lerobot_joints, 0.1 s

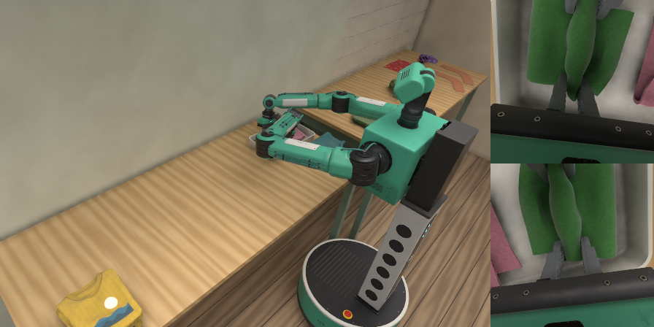R joints 81 0 -91 38 102 -83 -140, 729 24 828, -19 22 -96, 8 97 21, 24. L joints 80 16 -94 87 64 -89 68, 633 32 829, 22 19 -96, -8 -97 -21, 15. Torso joints 591. Base. Camera -311 1304 1946, 53 -58 -62, -70 -71 6
{"right_j1.pos": 80.5, "right_j2.pos": 0.5, "right_j3.pos": -91.1, "right_j4.pos": 38.4, "right_j5.pos": 101.7, "right_j6.pos": -82.5, "right_j7.pos": -140.2, "right_grip.pos": 22, "left_j1.pos": 79.7, "left_j2.pos": 15.6, "left_j3.pos": -94.0, "left_j4.pos": 87.4, "left_j5.pos": 64.4, "left_j6.pos": -89.4, "left_j7.pos": 67.7, "left_grip.pos": 14, "t1.pos": 590.9, "forward.pos": 0.0, "left.pos": 0.0, "turn_left.pos": 0.0}

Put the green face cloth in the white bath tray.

{"right_j1.pos": 80.7, "right_j2.pos": -0.3, "right_j3.pos": -91.5, "right_j4.pos": 37.5, "right_j5.pos": 101.5, "right_j6.pos": -83.4, "right_j7.pos": -140.1, "right_grip.pos": 20, "left_j1.pos": 79.5, "left_j2.pos": 16.2, "left_j3.pos": -93.4, "left_j4.pos": 87.6, "left_j5.pos": 64.8, "left_j6.pos": -88.8, "left_j7.pos": 67.3, "left_grip.pos": 12, "t1.pos": 590.7, "forward.pos": 0.0, "left.pos": 0.0, "turn_left.pos": 0.0}
